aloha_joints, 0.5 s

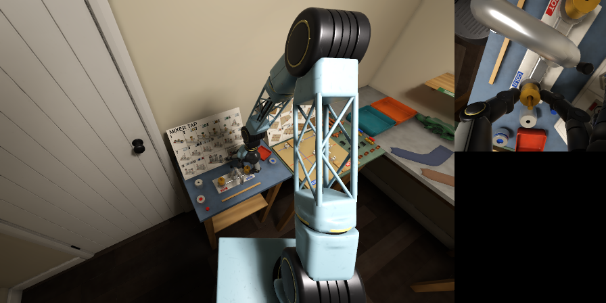R joints -3 39 10 122 -18 20 -25, 591 102 65, 1 0 -100, 62 78 1, 31, tips 0 -29 176, 30 125 156, 0 26 180, -30 124 157. Torso joints 580. Base. Camera 17 204 907, 64 1 -77, 1 -100 0
[-0.044, 0.683, 0.169, 2.129, -0.307, 0.345, -0.431, 0.21, 0.000, -0.029, 0.176, 0.030, 0.125, 0.156, 0.000, 0.026, 0.180, -0.030, 0.124, 0.157, 0.580, 0.000, 0.000, 0.000]

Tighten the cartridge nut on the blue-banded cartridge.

[-0.191, 0.700, -0.027, 2.075, 0.123, 0.439, 0.239, 0.11, 0.000, -0.021, 0.173, 0.030, 0.126, 0.157, 0.000, 0.016, 0.177, -0.030, 0.124, 0.158, 0.580, 0.000, 0.000, 0.000]
